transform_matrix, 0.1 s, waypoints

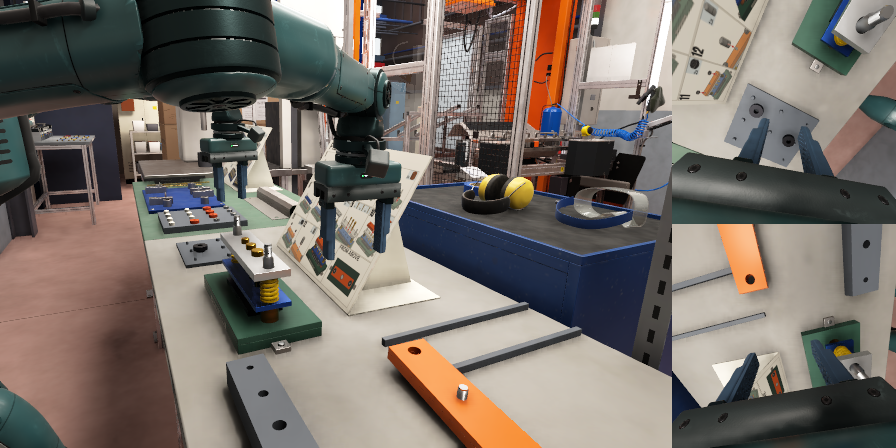R 548 -174 150, 0 4 -100, -100 3 0, 70. L 475 245 157, 0 0 -100, -97 -25 0, 40. Base. Camera 258 -681 337, 44 86 -25, 89 -45 1
right matrix: -0.033 -0.999 0.003 0.548 -0.999 0.033 0.040 -0.174 -0.040 -0.001 -0.999 0.150; gripper: 0.070
left matrix: 0.248 -0.969 0.003 0.475 -0.969 -0.248 0.000 0.245 0.001 -0.003 -1.000 0.157; gripper: 0.040
base: 0.000 0.000 0.000

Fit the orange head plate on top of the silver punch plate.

right matrix: -0.014 -1.000 0.000 0.567 -1.000 0.014 -0.002 -0.269 0.002 0.000 -1.000 0.131
left matrix: 0.247 -0.969 0.000 0.476 -0.969 -0.247 -0.001 0.244 0.001 0.000 -1.000 0.158
